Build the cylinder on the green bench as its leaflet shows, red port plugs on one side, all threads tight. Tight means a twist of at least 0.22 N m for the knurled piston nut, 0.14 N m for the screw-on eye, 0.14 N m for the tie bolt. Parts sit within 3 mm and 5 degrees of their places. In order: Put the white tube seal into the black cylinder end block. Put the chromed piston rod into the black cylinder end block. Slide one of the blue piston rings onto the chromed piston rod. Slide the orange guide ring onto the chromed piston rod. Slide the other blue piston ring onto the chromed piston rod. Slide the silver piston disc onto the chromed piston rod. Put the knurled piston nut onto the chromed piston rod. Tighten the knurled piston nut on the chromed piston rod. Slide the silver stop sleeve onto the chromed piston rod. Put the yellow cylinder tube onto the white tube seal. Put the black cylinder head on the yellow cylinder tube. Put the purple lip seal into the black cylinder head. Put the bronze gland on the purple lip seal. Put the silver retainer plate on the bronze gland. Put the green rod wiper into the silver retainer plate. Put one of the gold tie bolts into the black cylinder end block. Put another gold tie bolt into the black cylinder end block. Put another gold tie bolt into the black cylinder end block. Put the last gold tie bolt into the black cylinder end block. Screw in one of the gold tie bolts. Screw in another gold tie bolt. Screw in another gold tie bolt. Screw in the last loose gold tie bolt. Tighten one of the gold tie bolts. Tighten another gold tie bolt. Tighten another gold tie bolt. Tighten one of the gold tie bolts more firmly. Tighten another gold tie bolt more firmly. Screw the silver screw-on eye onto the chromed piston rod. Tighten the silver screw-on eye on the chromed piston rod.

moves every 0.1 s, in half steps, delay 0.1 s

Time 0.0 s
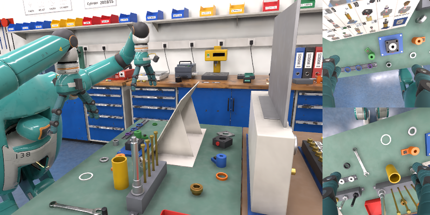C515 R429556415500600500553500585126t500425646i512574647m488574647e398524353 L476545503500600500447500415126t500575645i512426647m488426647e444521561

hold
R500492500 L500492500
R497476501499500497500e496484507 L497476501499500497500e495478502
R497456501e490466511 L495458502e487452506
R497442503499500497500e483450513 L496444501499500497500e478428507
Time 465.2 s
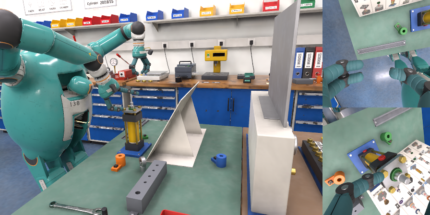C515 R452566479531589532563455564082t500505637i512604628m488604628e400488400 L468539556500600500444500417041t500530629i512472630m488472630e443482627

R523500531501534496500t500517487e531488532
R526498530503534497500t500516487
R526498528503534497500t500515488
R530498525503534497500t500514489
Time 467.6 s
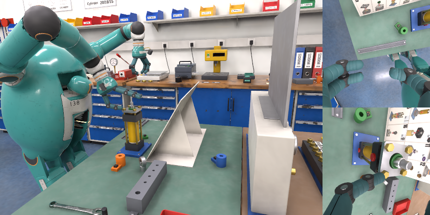C515 R451567483544590493588456485081t500506635i512604628m488604628e416484419 L467539557500600500444500417041t500530629i512472630m488472630e443482627

R539496496499536496500
R538496494499522496500t500520483
hold
R537496489500504494500
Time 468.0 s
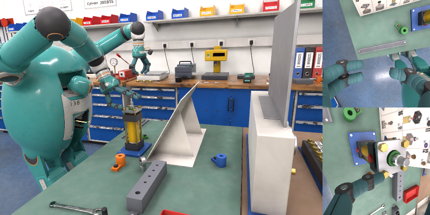C515 R452566484541590483583456466081t500505636i512604628m488604628e420484425 L468539557500600500444500417041t500530629i512472630m488472630e443482627

hold
hold
R537498489499516496500t500520483
R539498490499532496500
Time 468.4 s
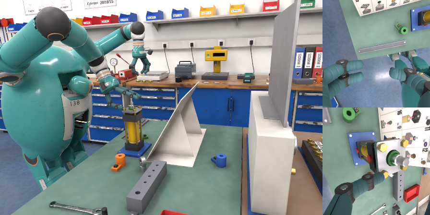C515 R452566484541590483583456466082t500505636i512604628m488604628e420484425 L468539557500600500444500417041t500530629i512472630m488472630e443482627

R538498488498540495500
R537498485498538495500e511498525
R536498483499524496500
hold
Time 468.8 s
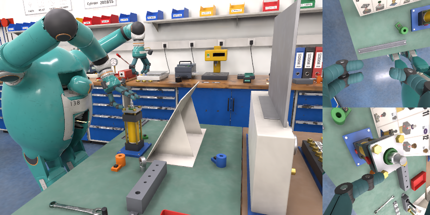C515 R452566485535590473572456447082t500505636i512604628m488604628e423484432 L468539558500600500444500417041t500530629i512472630m488472630e443482627

hold
hold
R534500480498518495500
R534500480498534495500
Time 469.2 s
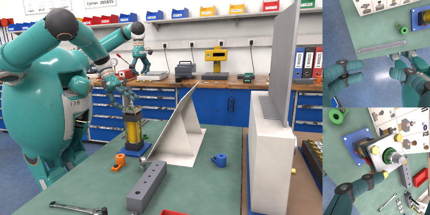C515 R452566485535590473570456444082t500505636i512604628m488604628e423484432 L468539557500600500444500417041t500530629i512472630m488472630e443482627

R533500477497540497500
R532498475497536497500
R530498474498524495500
Rt500521483
